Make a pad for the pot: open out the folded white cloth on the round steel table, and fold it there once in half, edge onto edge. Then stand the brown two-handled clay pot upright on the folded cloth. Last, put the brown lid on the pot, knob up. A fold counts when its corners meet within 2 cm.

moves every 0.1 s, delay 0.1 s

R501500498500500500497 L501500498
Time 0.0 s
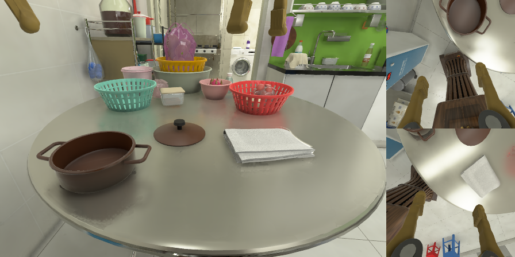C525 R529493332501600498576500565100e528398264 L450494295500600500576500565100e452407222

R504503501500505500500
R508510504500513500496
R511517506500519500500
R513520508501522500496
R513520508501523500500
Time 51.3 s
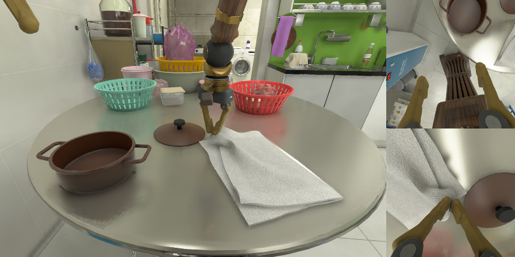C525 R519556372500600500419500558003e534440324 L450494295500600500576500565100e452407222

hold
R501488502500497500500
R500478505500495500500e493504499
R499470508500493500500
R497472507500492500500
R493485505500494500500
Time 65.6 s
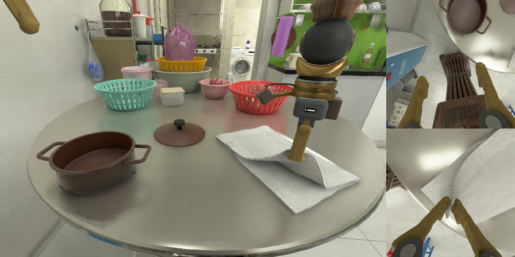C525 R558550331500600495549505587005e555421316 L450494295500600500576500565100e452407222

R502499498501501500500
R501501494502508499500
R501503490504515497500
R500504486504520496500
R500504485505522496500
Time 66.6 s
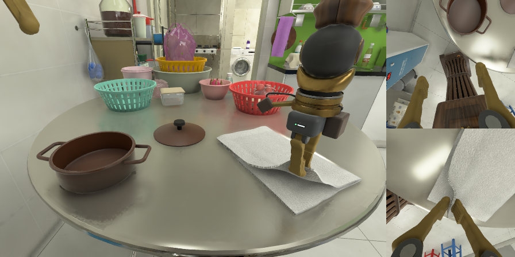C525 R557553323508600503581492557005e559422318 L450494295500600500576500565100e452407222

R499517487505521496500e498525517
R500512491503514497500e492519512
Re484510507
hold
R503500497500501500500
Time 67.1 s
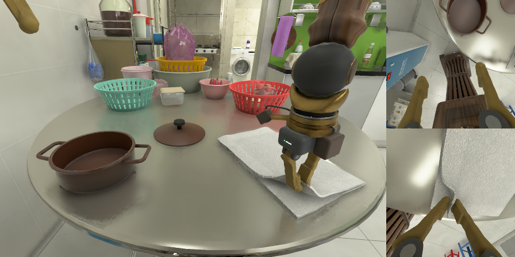C525 R556558320513599505592486537005e566430323 L450493295500600500576500565100e452407222

hold
hold
R501503495
R500507492
R499510490
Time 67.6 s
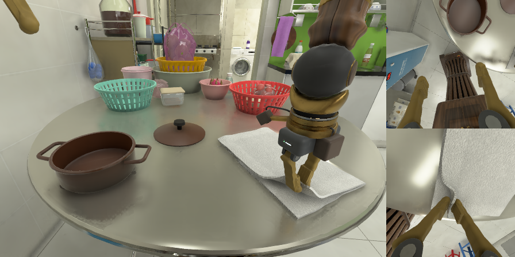C525 R555560319513599505592486537005e567431323 L450494295500600500576500565100e452407222

R500510490
R500507492
R501503495501500500521
R502500497
R502497497500500500525
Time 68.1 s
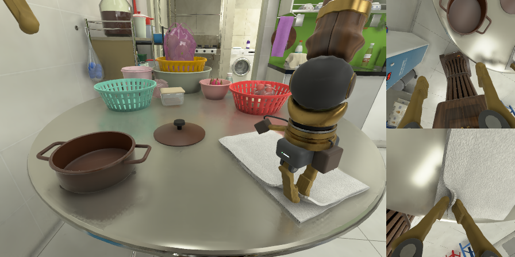C525 R554562317513599505592486537022e569436325 L450494295500600500576500565100e452407222

R497493496
R491487494500500500507
R488478494498500504500
R489471496497500508504
R492468499496500510500
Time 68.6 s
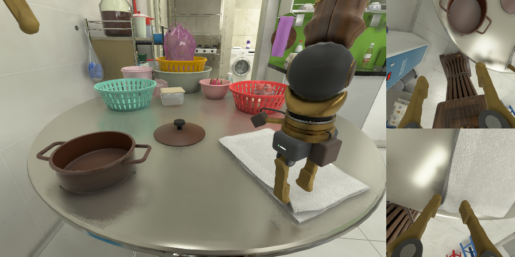C525 R551557315510599504592489537043e566431323 L450494295500600500576500565100e452407222

R495471499496500509500
R498481499
R500491499
hold
R504500498500500500500
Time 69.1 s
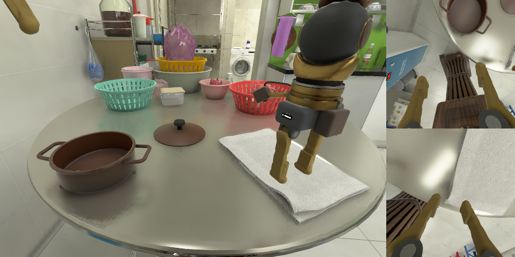C525 R548548316501600500593500538044e564418314 L450494295500600500576500565100e452407222

hold
hold
R499502514500501500500
R493503533500501501505
R485503552
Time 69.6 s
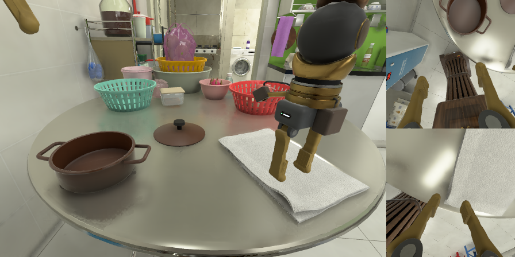C525 R547548321500600500593500537048e557418314 L450494295500600500576500565100e451407222

R479503560500500502503
R478503563e403538494
R478503564500500502503e427545500
R480503564
R481503563500501501500
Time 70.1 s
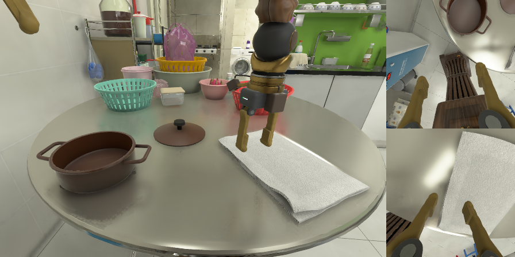C525 R537550348498600499593502537054e525428312 L450494295500600500576500565100e452407222

R484502555500501501500
R488501544
R494500526
R499500512
hold
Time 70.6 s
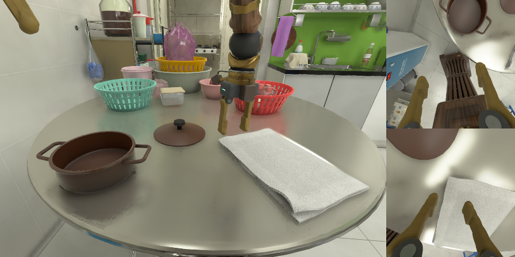C525 R532551365497600498593503536054e520438316 L450494295500600500576500565100e452407222

hold
hold
R502510496
R503522494e494527509
R503529494e495531511
R502528497e495531510
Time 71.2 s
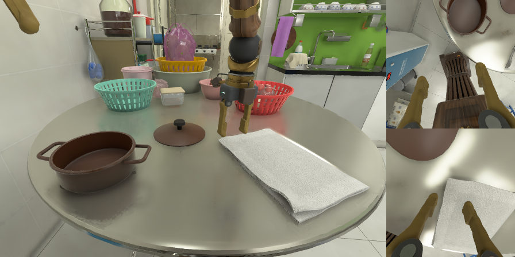C525 R532555365497600499593503536054e521442318 L450494295500600500576500565100e452407222

R501521498e496528509
R502515498e494525506
R502508498
hold
R501501499500500501503
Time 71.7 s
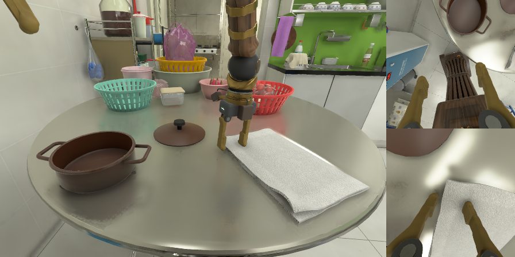C525 R532563364497600499593503536054e521446320 L450494295500600500576500565100e452407222

R501501499500500501503
hold
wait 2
R504501499500500500491
R505502500500500500483
R507502501
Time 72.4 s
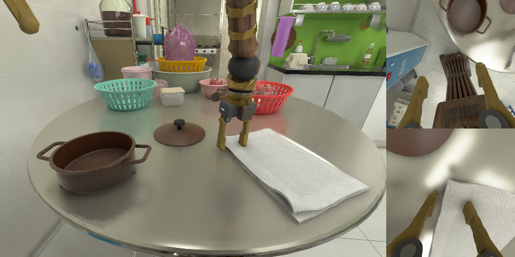C525 R533563364497600499593503536057e521446320 L450494295500600500576500565100e452407222

R508502501500500501475
R508502501
R507502501500500501470
R506502500
R506502500500500501490
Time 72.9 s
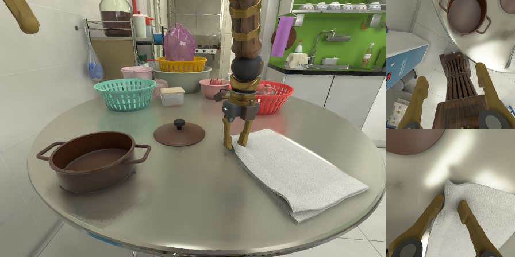C525 R535563365497600499593503536024e523446321 L450494295500600500576500565100e452407222

R507501500500500501490
R507501501500500501493
R507501501500500500493
R507501501
R507500500
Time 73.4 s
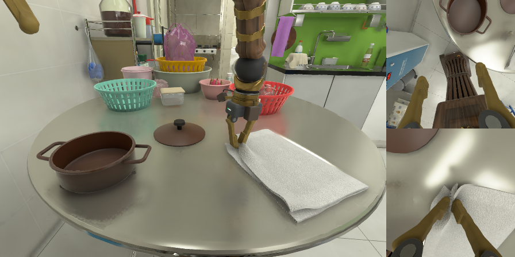C525 R537564366497600499593503537005e525447322 L450494295500600500576500565100e452407222

R508499500
R507492497
R505485494
R503480491
R502479491
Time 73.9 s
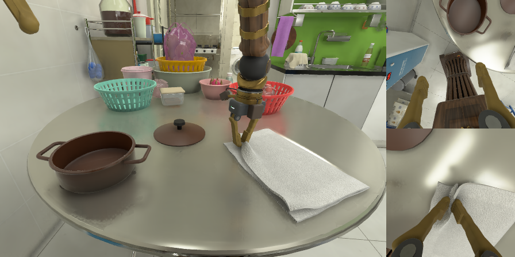C525 R539561365497600499593503537005e526443321 L450494295500600500576500565100e452407222

R502485493
hold
hold
hold
hold
R501504499501500497500
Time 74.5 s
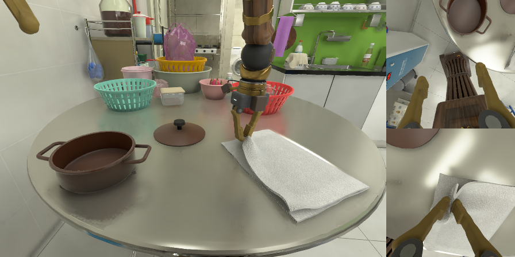C525 R539557364497600499593503537005e526440320 L450494295500600500576500565100e452407222

R501509500502500494500
R500513500503500491500
R500513500504501491500e468531493
Re474526494
R501504499502500497523
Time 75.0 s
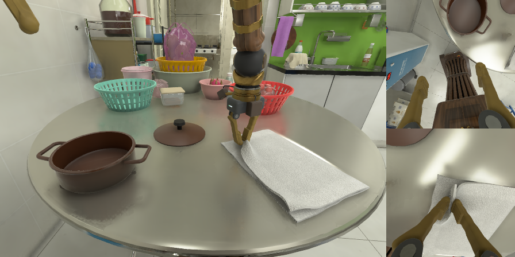C525 R539561364507600502593493536005e518445318 L450494295500600500576500565100e452407222

R502500499
R501497498500500500526
R495490495500500501500
R489481490500500502497
R489471482499500505500
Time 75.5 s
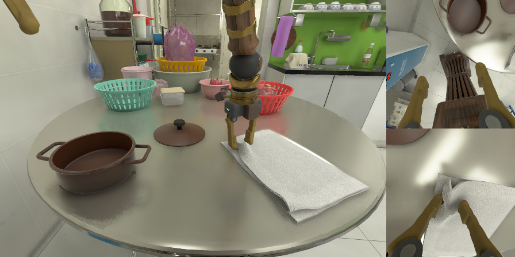C525 R538561364508600503593492536036e517445317 L450494295500600500576500565100e452407222

R496465472497500508495
R508473459497500507500
R518487448498500504494e516476495
R525500441e522482501
R528504439500501501495e533483506
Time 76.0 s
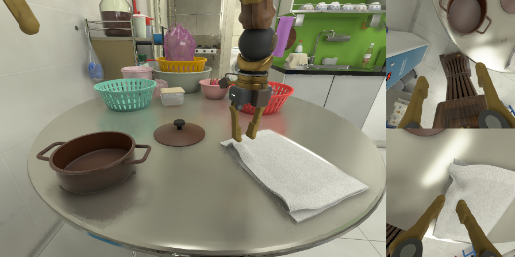C525 R538550349500600501593500536022e526427312 L450494295500600500576500565100e452407222

R530506439e551486513
R531506439499501500497e570492517
R527505446e572500516
R521504457e558508511
R514503473500500499500e523509507
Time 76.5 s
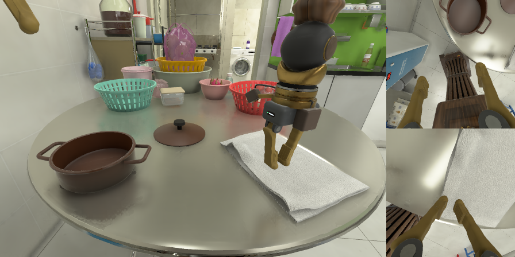C525 R549552324499600500593501536014e564422317 L450494295500600500576500565100e451407222

R509502485
hold
hold
hold
hold
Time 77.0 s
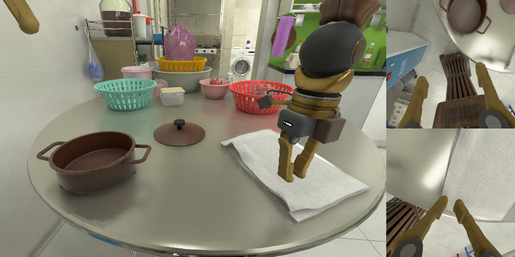C525 R551553320500600500593500536014e570423318 L450494295500600500576500565100e452407222

hold
R502500498
hold
hold
R502501497
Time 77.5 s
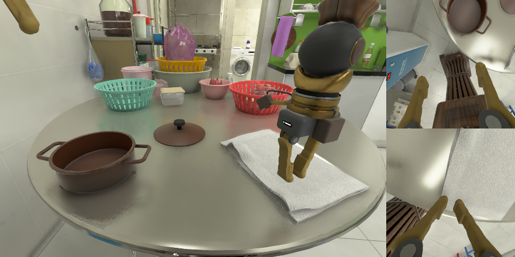C525 R551553320500600500593500536014e569423318 L450494295500600500576500565100e452407222

hold
hold
hold
R502510495500502500500
R500520493500503500500
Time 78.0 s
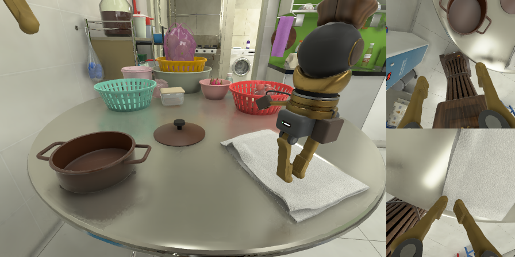C525 R550553320500600500593500536014e570424318 L450494295500600500576500565100e452407222

R500523492
R501520493
R502516493
R503514493
R504509494
